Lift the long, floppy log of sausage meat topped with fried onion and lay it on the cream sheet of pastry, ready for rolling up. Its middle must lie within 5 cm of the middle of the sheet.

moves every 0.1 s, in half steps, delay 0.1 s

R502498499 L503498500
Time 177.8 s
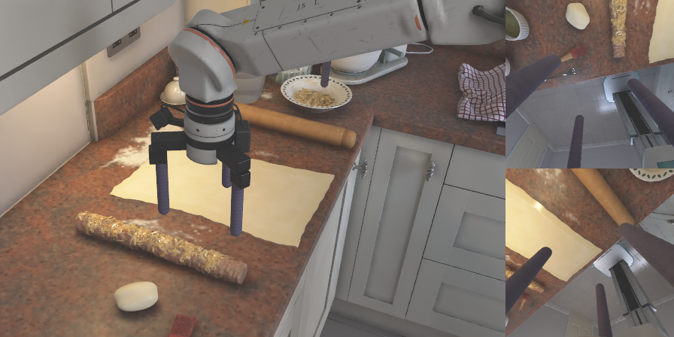C535 R531647551500600500537500593116e619550518 L486641420500600500537500593116e575545389

R497500485500502500500 L502510503
R488502465498504501500 L501528509501500502500
R476506441497508502500 L495546518505500504500
R463510419495514506495 L487556526506500505495
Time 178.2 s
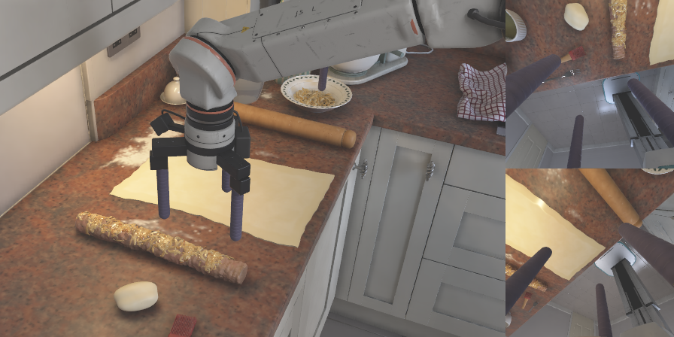C535 R528648543499600499540502591116e617550515 L485647422499600501537499593116e573547390

R458514405493518507500 L480560534506500505500
R457518400492518506500 L474556540509500506500
R456520399492520506500 L469550546510500508500
R456520399491522509496 L464544550509500509496
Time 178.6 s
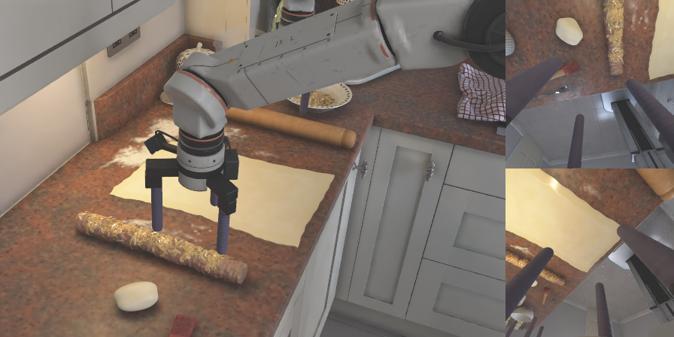C535 R519652525495600494551507586111e613551508 L480659429496600506537496593111e567551392

R455520400491522509500 L461538552510500510500
R456522402489522508500 L457534554511500509500
R456524402490524510500e472526473 L453530555511500509500
R456526402490526510496e475526481 L451528556511500509496
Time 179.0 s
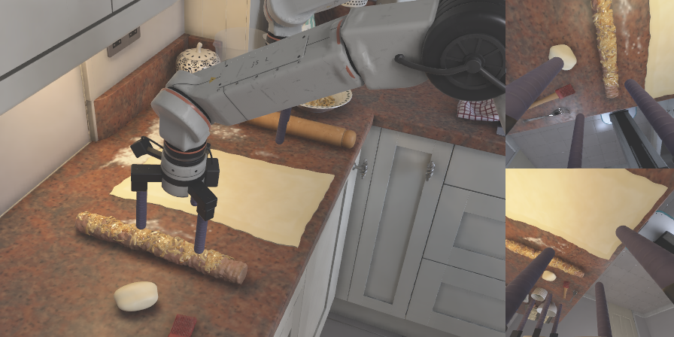C535 R509657503488599489565516575107e608555498 L470668441490599513538491592107e560560397

R457528403490526510500e473530492 L450526557512500511500
R457530403488526511500e470534502 L446524559512500511500
R456530406488528511500e468538503 L445520561512500511500
R455534407488528511494e464542498 L443520562514500512494
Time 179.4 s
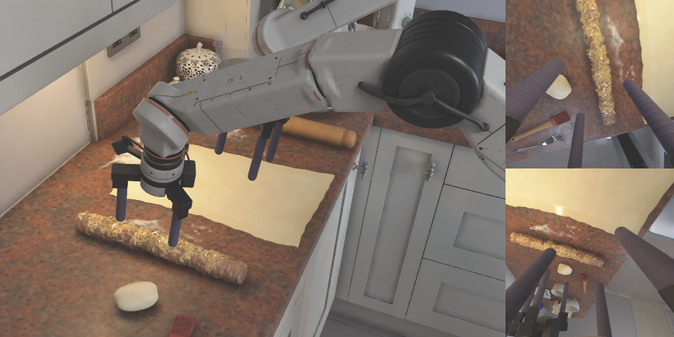C535 R499664480480597485577525558103e603560495 L458674453484596521539486591103e552571401

R456538409488528511500e463546492 L443520562514500512500
R456542409488530511500e464552486 L441518563515500511500
R459546417486530512500e464556484 L445520561515500511500
R461550427488530514495e466556482 L450522554514498512495
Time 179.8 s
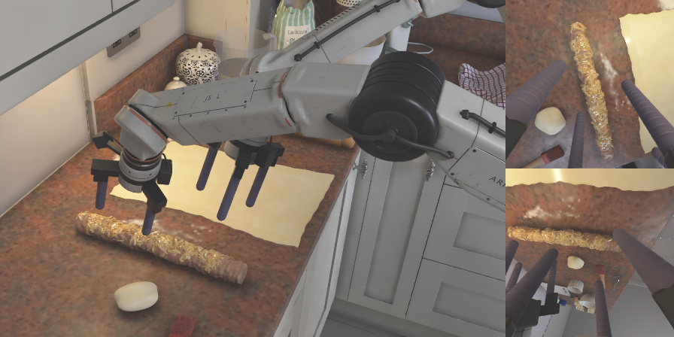C535 R488673460470594482586535537097e596569492 L445679466477592531540480589097e546586406

R469546448491526511500e470552489 L461520542512498511500
R481540472493518507500e477544494 L478516528509500509500
R492524489495512506500e484530501 L490508514506500505500
R500508497e491518504 L500500507
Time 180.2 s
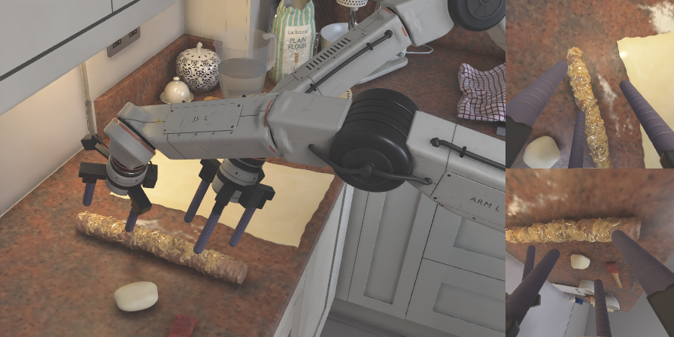C535 R482684450461590482589542519092e590579488 L437685475472588537541476588092e542602410

Re494512502
hold
hold
hold
hold
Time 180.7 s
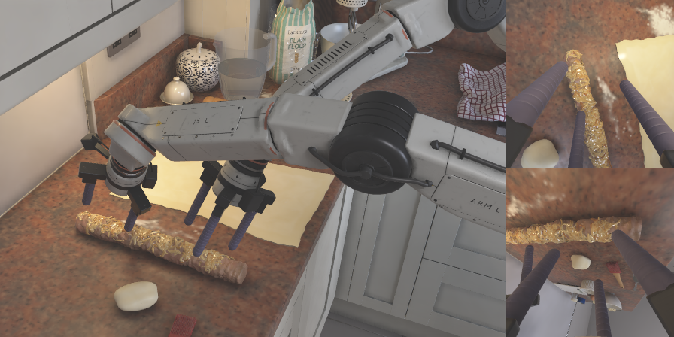C535 R482684450460590482588543518092e590579488 L437685475471588538541475588092e542602410

R505496504 L509496499
hold
L507494500
hold
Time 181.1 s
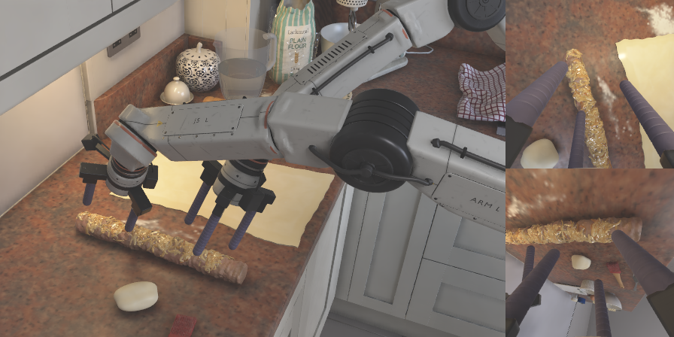C535 R482684450460590482588543518092e590578489 L437685475471588538541476588092e542601410

hold
R501518502e487526509 L503516500
R500536500500500500496e480540514 L501534502500500500496
R497546500e479548515 L501548504
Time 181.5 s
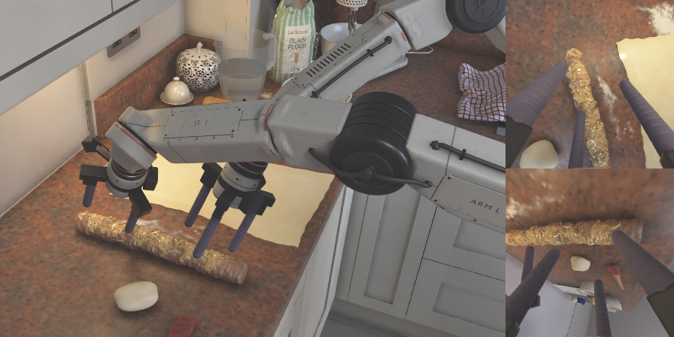C535 R482688450460590482588543518092e589582490 L437688475472588538541475588092e542605410

R496548501500500500488e479550515 L498548504500500503488
R498546501 L501544502
R503538500500500503486 L503536500501500502486
R506524501 L506524498500500500500
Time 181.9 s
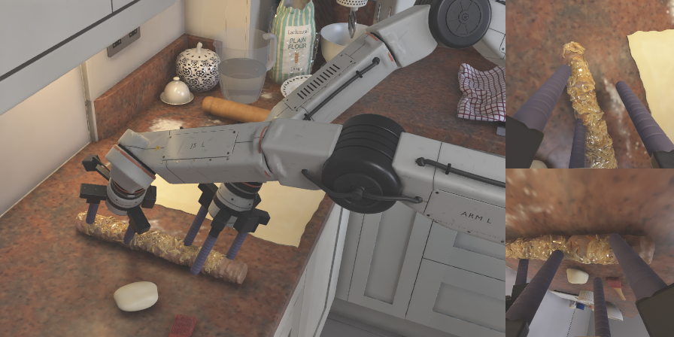C535 R481698450460590482589543518075e586588491 L436698475471588538541476588075e541611412

R505512504500500500476 L505510497500500500477
R505510507 L504506495
R502510506500500500468 L504508495500500500490
R501510504 L505508497500500500490
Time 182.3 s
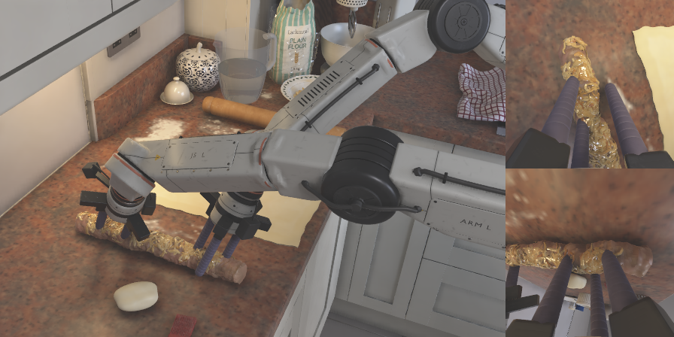C535 R481700450460590482588543518042e585590491 L435701475471588538541476588044e541616412

L505508497500500500490
R501508502 L506508498500500500490
L504508499500500500490
L506506501499500498490
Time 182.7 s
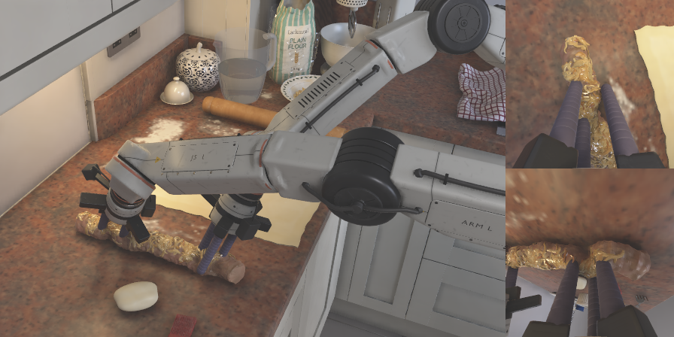C535 R481701450460590482588543518027e585590491 L435701474471588538541476588033e541617412

R502508503500500500490 L507506500499500498490
L506506498500500500490
hold
hold
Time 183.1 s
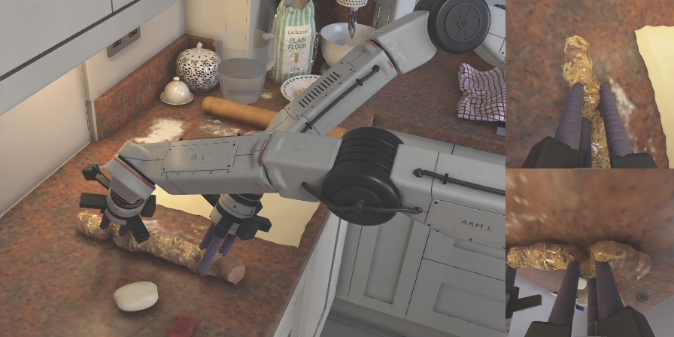C535 R481701450459590482588544518025e585590491 L435701474470588538541475588028e541617412

R501488502 L506486501
R502466503 L506466501
R505446507500500500504 L508444504500500500490
R511432512 L515428511
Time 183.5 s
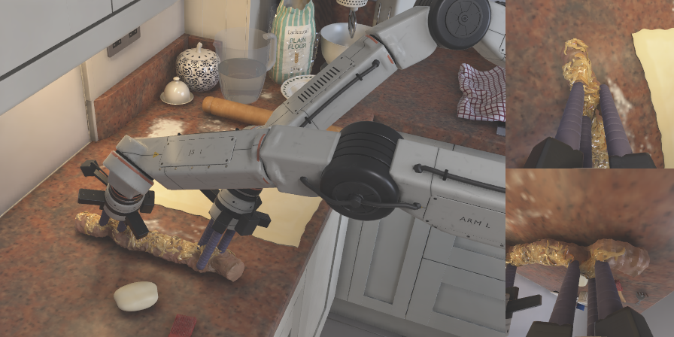C535 R481697451460590482588543518024e586588491 L435698474471588538541475588025e541614411

R523426530 L528422529498500501500
R534430549500498500500e524454549 L538428547
R541444569e526458565 L542444563500498500495
R545462578499498498500e529466570 L546462573
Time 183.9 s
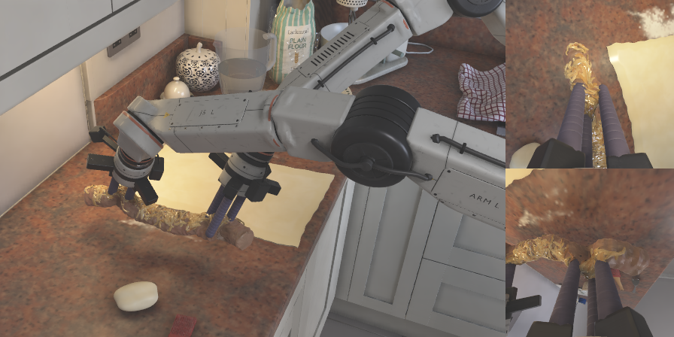C535 R486682459459590482588544519024e591576497 L440682482470588538541476588023e543601413

R548476583499496498500e530472572 L548476579500498500500
R549484585e530478572 L548482576500498500500
R551490584500498500500e530484572 L548488576500498500500
R551496584500496500500e530492572 L551496577500496500500
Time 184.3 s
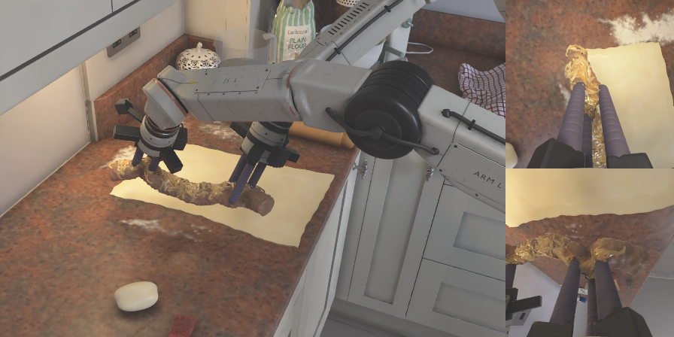C535 R496678477460590481588543520023e600567512 L449678499470588537539476589023e549596422

R551506584502496499500e530500572 L551504577
R551512584 L548510576501498502500
R549526578500498500500 L548524572
R546536570 L547536564501498502500
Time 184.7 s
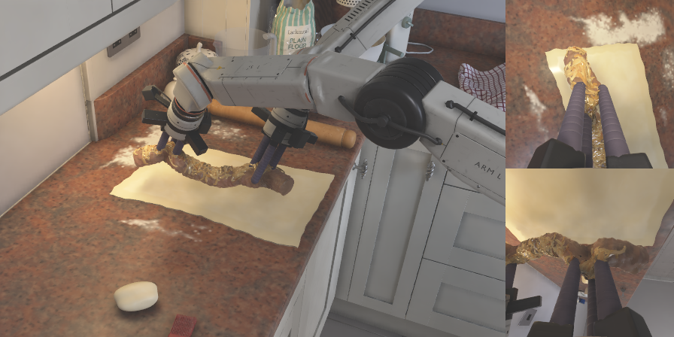C535 R508681498460590480587544523023e610564531 L460681519469588536537476590023e556601435

R537548553 L539548549
R528554534502500499500 L529552531
R519552513 L518550512
R511542502 L513542498
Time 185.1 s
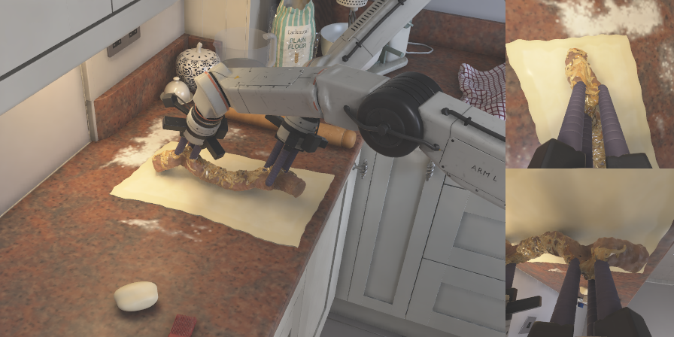C535 R514693507461590480587543523022e610569537 L466693528469588536536476590023e558610441

R508532497 L510532493
R506522498 L510522493
R504512499500500500507 L508514494
R503504498
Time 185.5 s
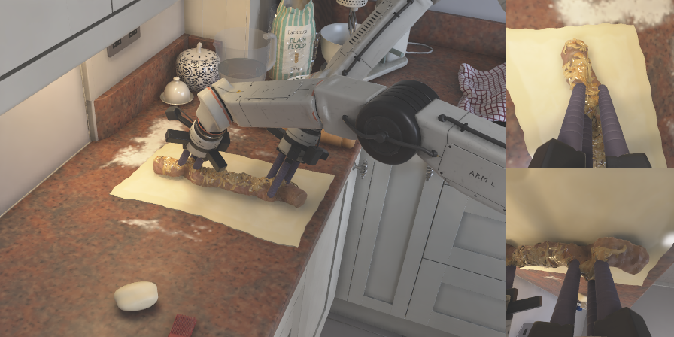C535 R515698507461590480587543523023e608571536 L467699527468588537537476590022e558612441

hold
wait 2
L505500497
hold
hold
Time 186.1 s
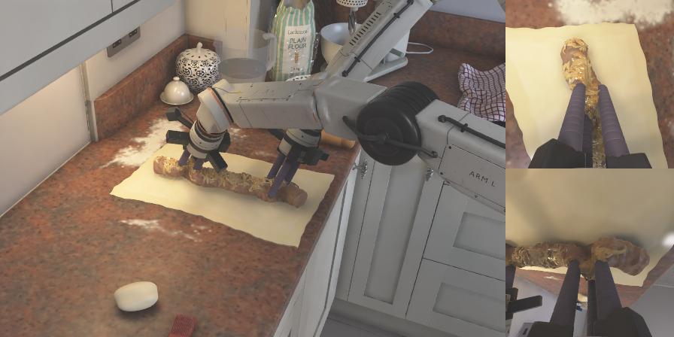C535 R515699507461590480587543523023e608571537 L467699527468588536537476590022e558612441

hold
R500500497500500500515 L505500497499500498514
R499498496500500500535 L505498497499500498536
R500494493 L507496500
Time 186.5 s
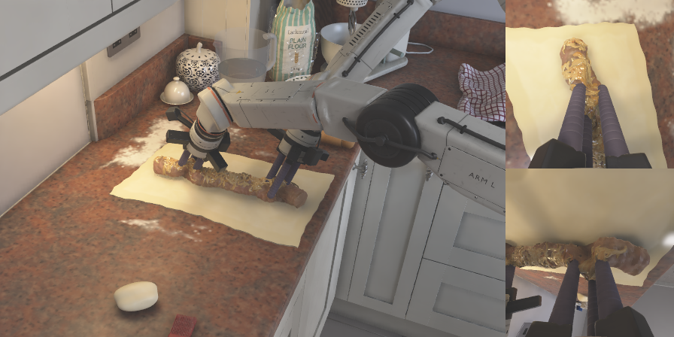C535 R515699506461590480587543523045e608571536 L467699528469588536537476590037e558614441

R500488490500500500540 L507490503500500500540
R500486490500500500528 L506486501500500500529
R501482492500500500517 L508480497500500500517
R507466495e510490508 L511466492
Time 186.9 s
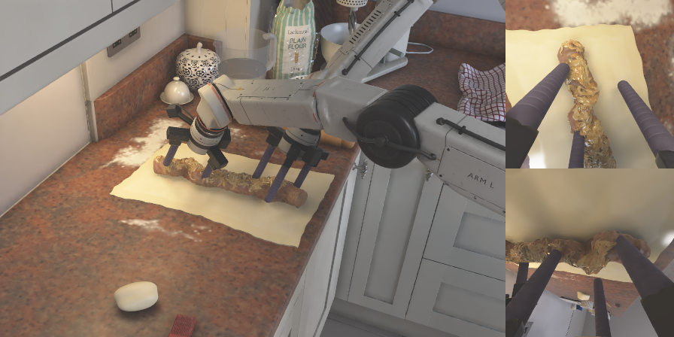C535 R514696505461590480587543523091e608570535 L468697529469588536536477590091e559613442

R515448497e524478510 L516446489
R529444492e531468505 L529442482
R539448485e532466500 L540448477e510420483
R540452484e532466497 L544450476e511426480
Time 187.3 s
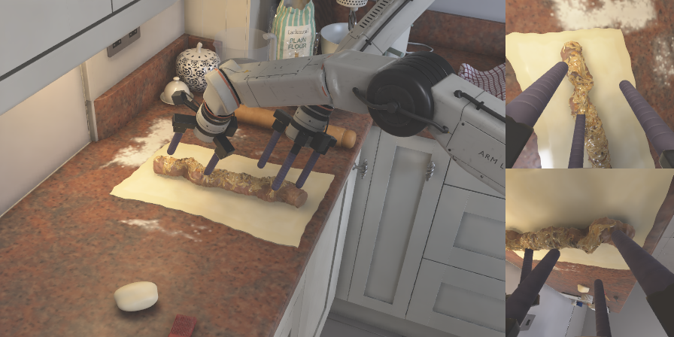C535 R518687504461590480587544523091e613564536 L472687527469588536537477590091e561600441

R548456481e535466495 L551456475502500499500
R558462479e541462493 L559462473
R563464478e542464490 L560462470
R554464479e537470494 L555464474
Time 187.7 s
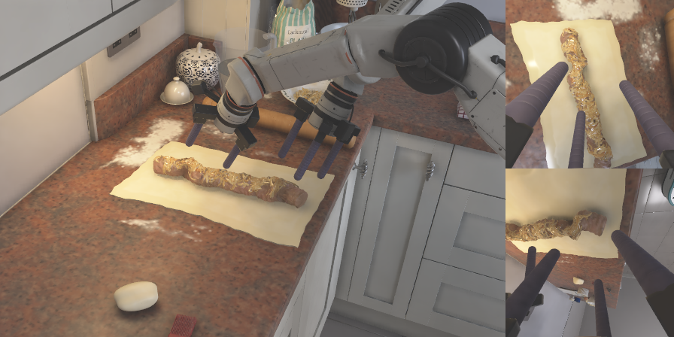C535 R530678501460590480587544523091e623554534 L483678521469588537536476590091e566580437

R539472485 L540472480
R517486493 L518486490
R502498496
hold
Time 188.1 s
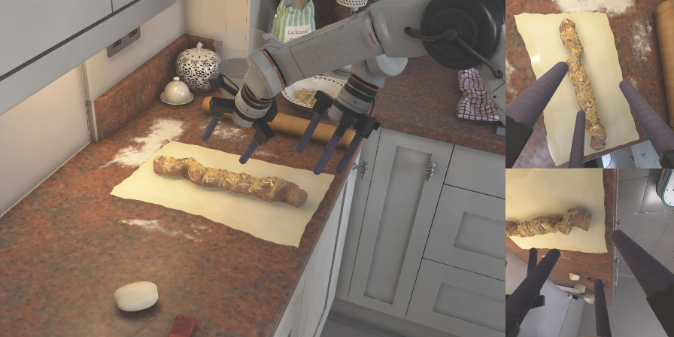C535 R536673498460590480587544523091e630548532 L490674518469588536536476590091e571570434

hold
R505496497
hold
L504494495
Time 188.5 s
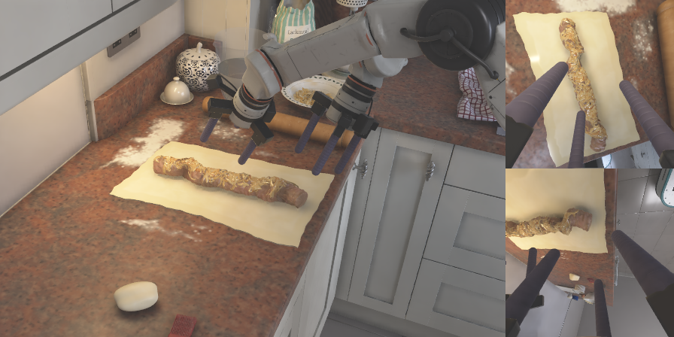C535 R536673498461590480587543523091e630548532 L490674519469588536536476590091e571570434

L501494494
R499500498
hold
hold
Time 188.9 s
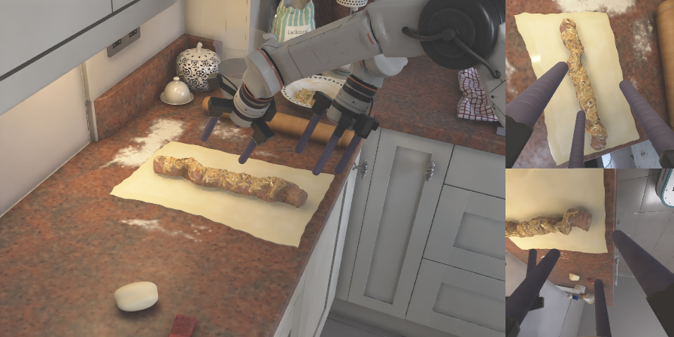C535 R536673498461590480587543523091e630548533 L490673518469588536536476590091e571569434

hold
hold
hold
hold
hold
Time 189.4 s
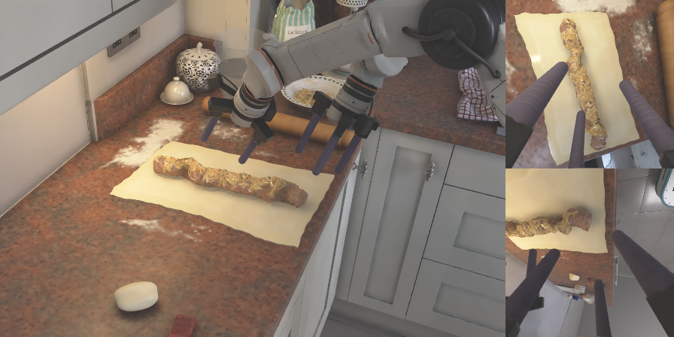C535 R536673498461590480587543523091e630548533 L490673518469588536536476590091e571569434

hold
hold
hold
hold
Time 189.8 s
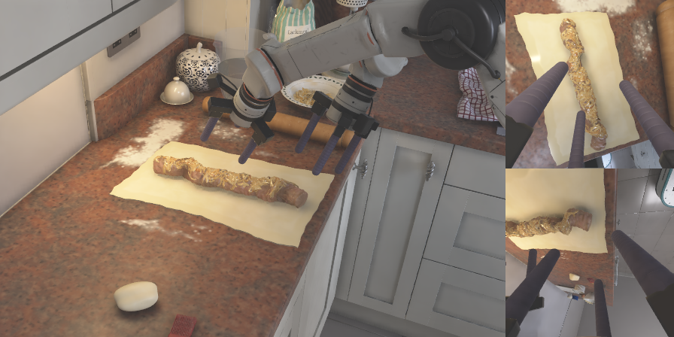C535 R536673498461590480587543523091e630548533 L490673518469588536536476590091e571569434

hold
hold
hold
hold
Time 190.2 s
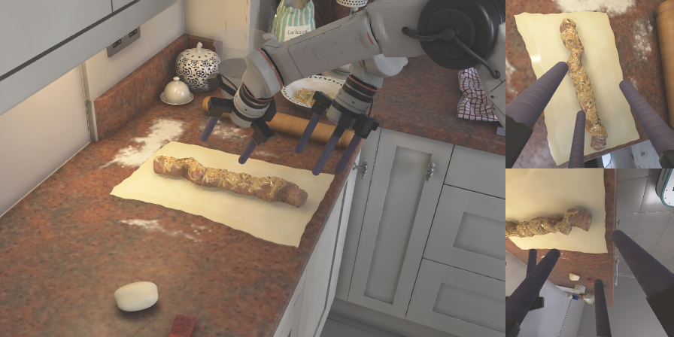C535 R536673498461590480587543523091e630548533 L490673518469588536536476590091e571569434

done
